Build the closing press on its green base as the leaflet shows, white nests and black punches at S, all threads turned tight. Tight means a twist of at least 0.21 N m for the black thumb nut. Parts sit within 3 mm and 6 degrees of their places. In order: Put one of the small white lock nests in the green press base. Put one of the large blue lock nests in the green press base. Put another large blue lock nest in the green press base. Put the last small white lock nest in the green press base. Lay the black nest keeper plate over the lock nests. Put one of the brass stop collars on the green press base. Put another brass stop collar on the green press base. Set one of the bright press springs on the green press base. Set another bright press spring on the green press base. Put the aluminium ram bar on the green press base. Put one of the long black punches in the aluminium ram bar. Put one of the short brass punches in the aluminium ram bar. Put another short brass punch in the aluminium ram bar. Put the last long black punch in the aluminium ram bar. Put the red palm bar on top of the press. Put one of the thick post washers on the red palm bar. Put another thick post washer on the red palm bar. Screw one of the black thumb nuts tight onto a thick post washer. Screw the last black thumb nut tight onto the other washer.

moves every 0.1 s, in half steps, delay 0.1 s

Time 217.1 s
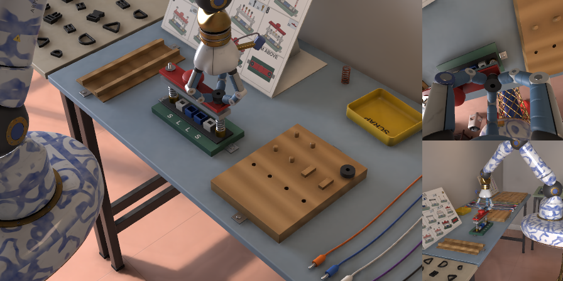C542 R494717523500600501483501401023t500480631i517509632m482509632e434604500

R500500500500498500500t500502499i497499498m503498498
R500500500500496500500t500499500i501500500m500500501
R500500500500490500500t500499500m499500500
R500500500500456500500t500498500i501501500m499501500
R500500500500416500500t500498500i501501500m499501500
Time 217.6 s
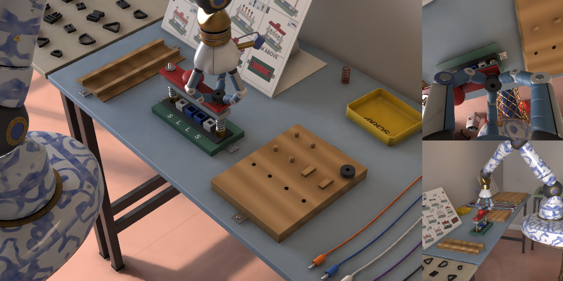C542 R494717523500600501490501401026t500479632i518510632m481509632e435604499

R502500500500396500500
R502500500500394498500m500501499
R500500500500394498500i501500499
R500500500500394498500
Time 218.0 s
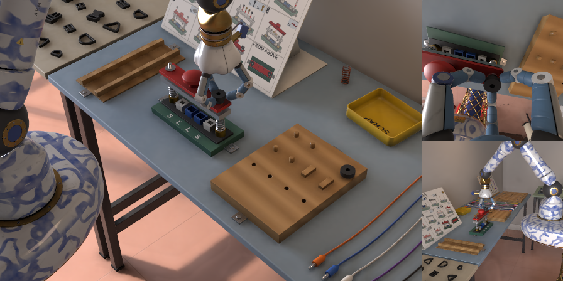C542 R494717523500600501552501414029t500477632i519511632m480510632e437603495

R500500500500394500500
R500498500500394500500
R500498500500394500500
R500500500500394498500i500500501m500501501
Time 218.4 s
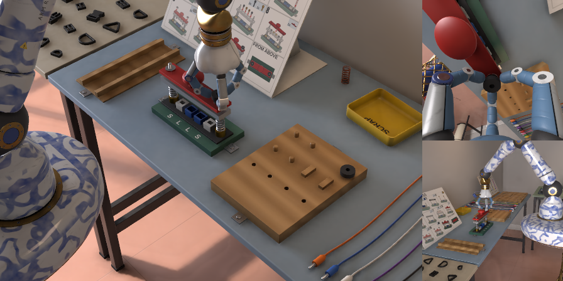C542 R494717523500600501599501485030t500477632i520511631m480511632e441602490

R500500500500394498500
R500500500500394500500
R500500500500394500500i500501500
R500500500500394500500t500499501
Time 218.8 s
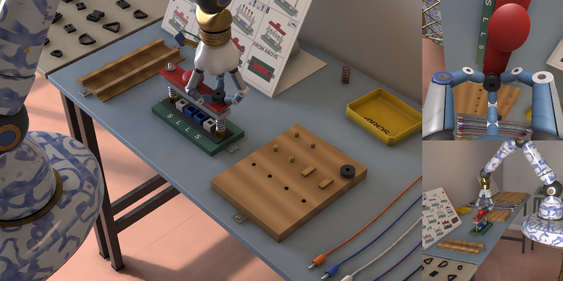C542 R494717523500600501581500559030t500477632i520511632m480512633e444602485

R500500500500394498500
R500500500500394498500
R500500500500394500500i501500500
R500500500500394500500
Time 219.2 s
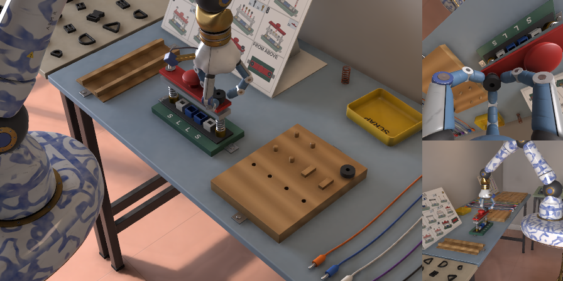C542 R494717524500600501526499597031t500476632i520512632m480512633e446602482

R500500498500394498500
R500500498500394498500
R500500500500394498500
R500500500500394500500
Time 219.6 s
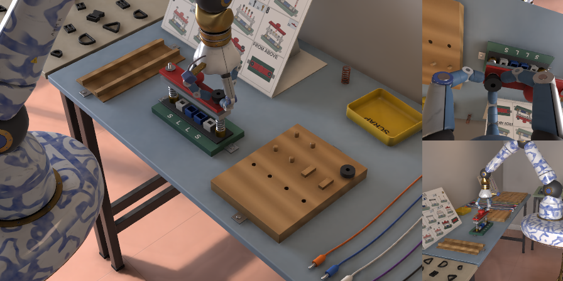C542 R494717523500600501442499582032t500476633i521512632m480512633e450603476

R500500500500394500500
R500500500500394498500
R500498500500394498500
R500500500500394498500
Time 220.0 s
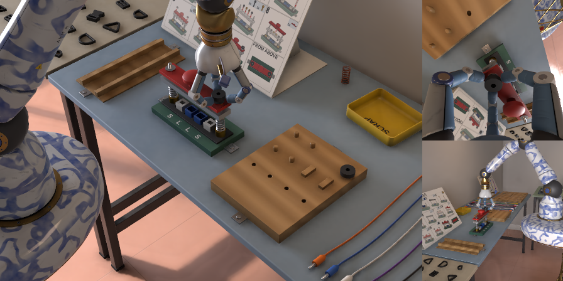C542 R494717523499600501404499527032t500476633i521512632m480512633e453604473

R500500500500394500500
R500500498500402500500t500503500i498499500m502499500
R500500498500438498500t500505500i496498500m504498500
Rt500505500
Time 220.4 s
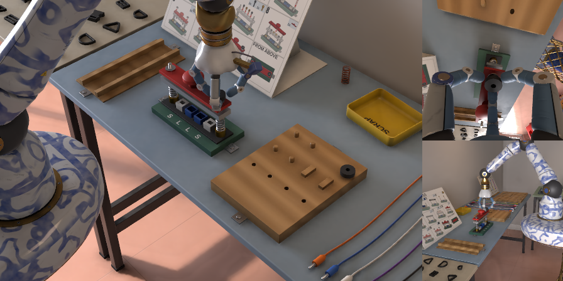C542 R494717523499600501415500448030t500477633i520512632m480511633e458607467

Rt500499500i500500501m501500500
R500500500500510502500t500503497i494497496m507496495
R500500500500546502500t500508494i488493492m512493491
R500500500500584500500m512493491
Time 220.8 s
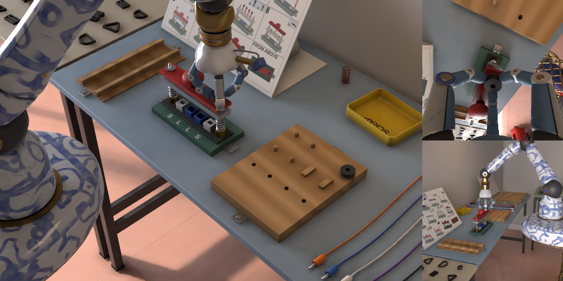C542 R494717523499600501416500446026t500479632i518510632m482511633e458607467

R500498500500604500500t500507496m512493492
R500498502500606500500t500507496i488495492m513492492
R500496502500606502500t500508495i487495491m513491491
R500496502500606502500t500509495i485494490m514491490
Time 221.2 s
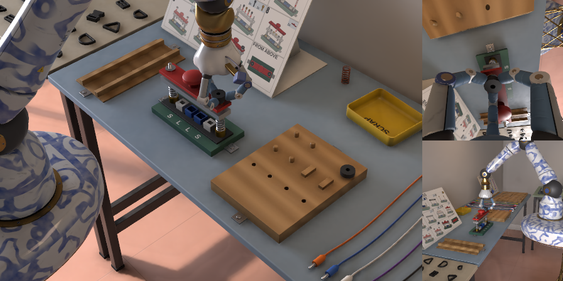C542 R494717523500600501402499521022t500481631i518508631m484510631e453604473

R502498502500606500500
R502496502500606500500t500508495i486495491m513491491
R500496502500606500500t500508496i486496492m512491492
R502498502500606502500t500507496i487497492m511492492
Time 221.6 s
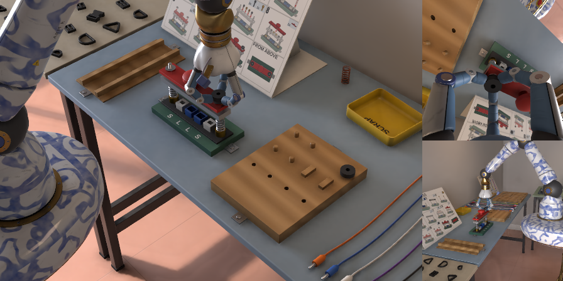C542 R494717523500600501438499578022t500481631i518508631m484510631e450603477

R502496502500606502500i487497493
R502496502500606502500i488497493m510492492
R502498502500606500500t500507496m510493493
R502498502500606500500i488498493
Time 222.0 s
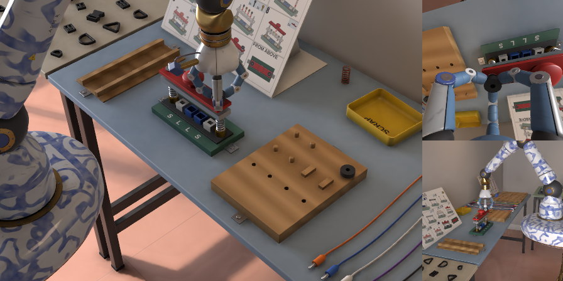C542 R494717523499600501520500598023t500481631i518508631m483510632e446602482

R502496502500606500500t500507496
R502498502500606502500m510493493
R502498500502606502500
R502498500502608500500
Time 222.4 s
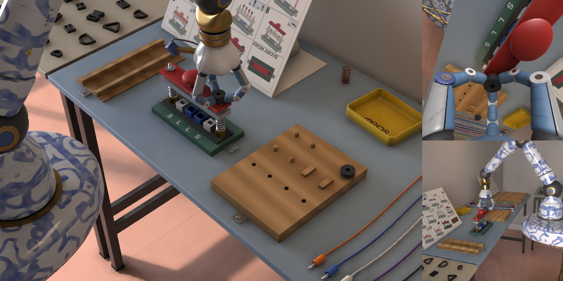C542 R494717523499600500577500564023t500480631i517509631m483509632e444602486

R502498500500608500500
R502498500500606502500
R502498500500606502500
R502498500500606502500i490498494
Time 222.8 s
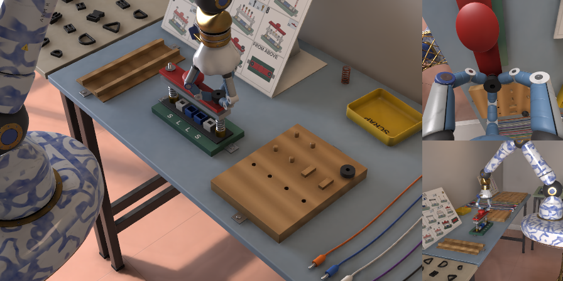C542 R494717523499600501600501491023t500480631i517509631m483509632e441602490

R502498500500606500500
R502498500500606500500
R500498500500606502500
R500498500500606502500
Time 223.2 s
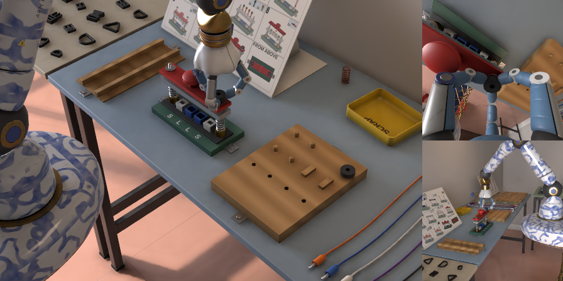C542 R494717523500600501564501423023t500481631i516510631m482509632e438603495

R500498500500606502500
R500498500500598500500
R500498500500562500500
R500498500500524500500
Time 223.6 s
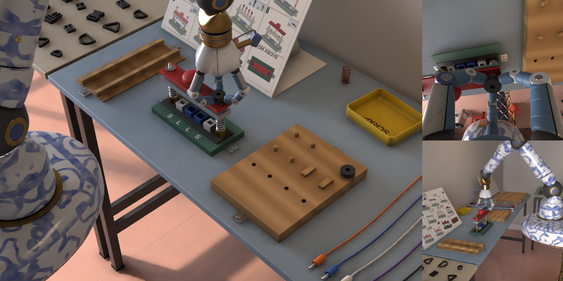C542 R494717523500600501488501401023t500481631i516510631m482510632e434605500

Rt500504498i492498496m510495494
Rt500503498i494499497m508496495
Rt500502499i495499498m506497497
Rt500501499i498499499m502498499
Rt500500499i500500499m500499500
R500498500500498500500t500499500i501500500m499500500
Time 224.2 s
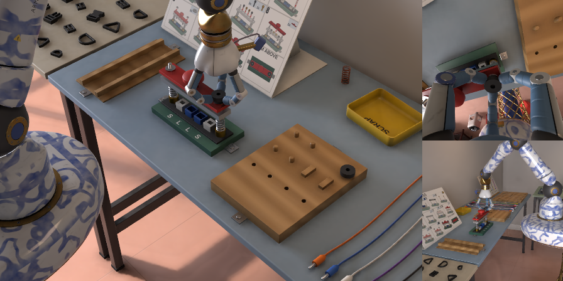C542 R494717523500600501484501401024t500480632i517510632m482510632e434605500

R500498500500490500500t500498500i501501500m499501500
R500498500500454500500t500498500i501501500m499501500
R500500500500416498500i501501499m499500499
R500500498500398498500m499500499
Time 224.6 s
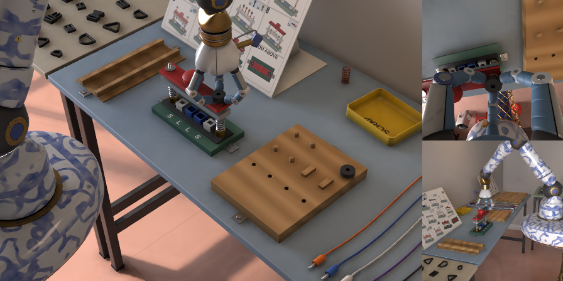C542 R494717524499600501506501400028t500478632i519511632m480511633e435604499

R500500500500394498500
R500498500500394498500
R500498500500394498500t500499500i501500501
R500500500500394500500
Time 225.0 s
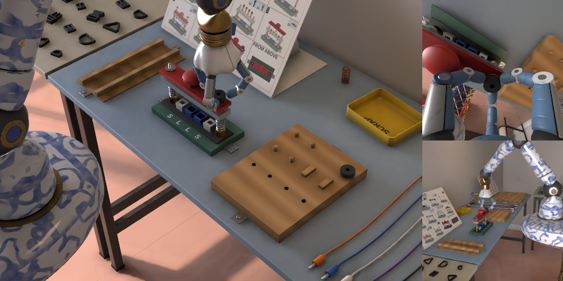C542 R494717524500600501580501441030t500478632i519512631m479511632e438603493

R500500500498394500500
R500500500500394498500t500499501m500501501
R500498498500394498500
R500500498500394500500
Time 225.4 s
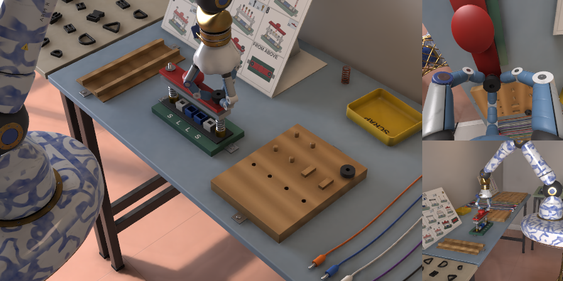C542 R494717523500600501599500514031t500476632i520512632m479512633e442602489

R500500500500394500500
R500500500500394498500i501500501
R500500500500394498500
R500500500500394500500
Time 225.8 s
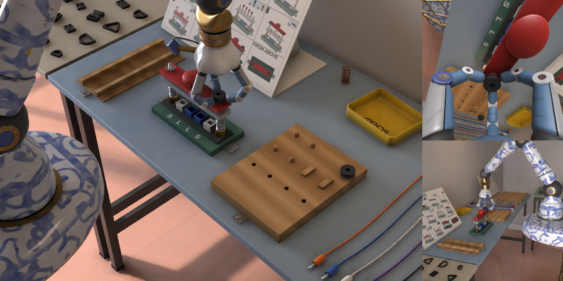C542 R494717523500600501560499580032t500476633i521512633m479512633e445602484

R500500500500394500500
R500500498500396498500
R500500500500394498500
R500500500500394498500
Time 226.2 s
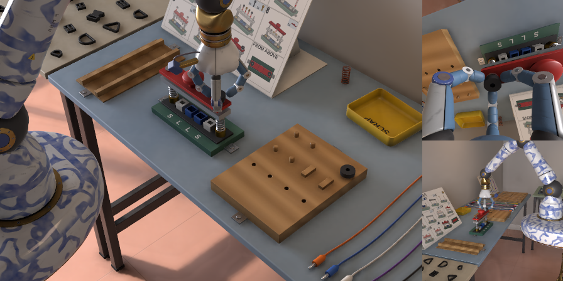C542 R494717523500600501487499599032t500476633i521512633m479512633e448603480

R500500500500394500500
R500498500498394500500
R500498500500394498500
R500500500500396498500
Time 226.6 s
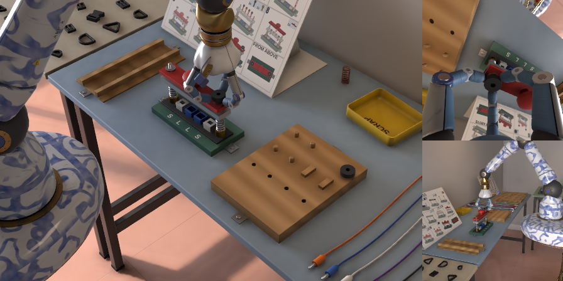C542 R494717524499600501421499561032t500476633i521512633m479512633e451604476

R500500498500394498500
R500500500500394500500
R500500500500394500500
R500500500500394498500
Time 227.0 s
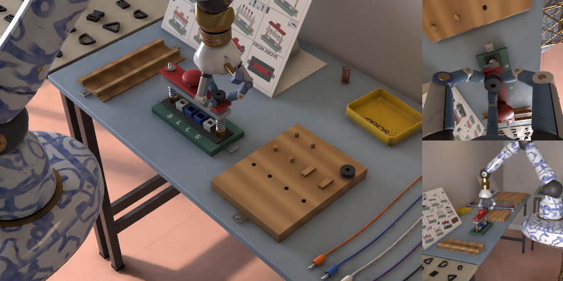C542 R494717523499600501401499488032t500476633i521512633m479512633e455605471

R500500500500402498500t500503500i497499500m503499500
R500500500500438500500t500505500i495498500m505497500
hold
Rt500504498i494496496m506496496
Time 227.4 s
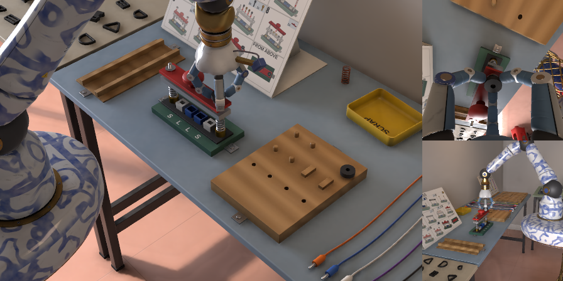C542 R494717523499600501417500444026t500480633i518511633m481511633e458607468

R500500500500510500500t500507495i488493491m512493491
R500500500500546500500t500510493i485491488m515491488
R500498500500584500500t500508494i486493490m513492490
R500498500500604500500t500508495m513492491
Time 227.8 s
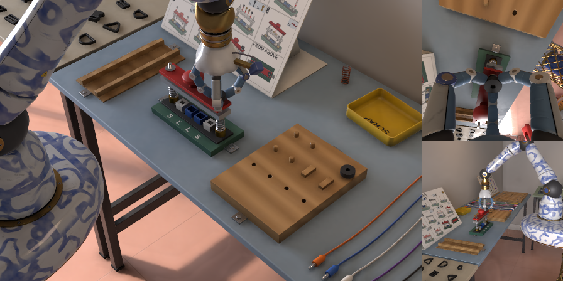C542 R494718523500600501404500473022t500482631i517509631m483510632e456606470

R500496500500606500500
R500496502500606502500t500507496i486494492m512492492
R500496502500606502500i487495492
R500496502500606500500t500506496m511493492
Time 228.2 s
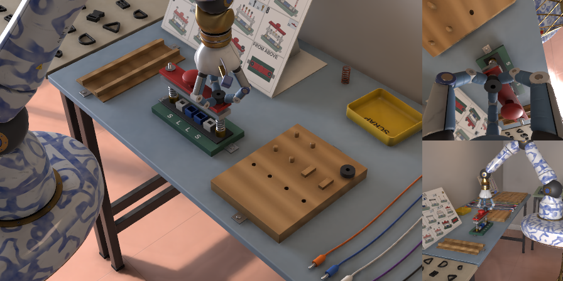C542 R494718523499600501412499548022t500481631i518509632m483510632e452604475

R500496502500606500500i488496492m510493493
R500496502500608500500i488496493
R502498502500608502500
R502496502500606502500
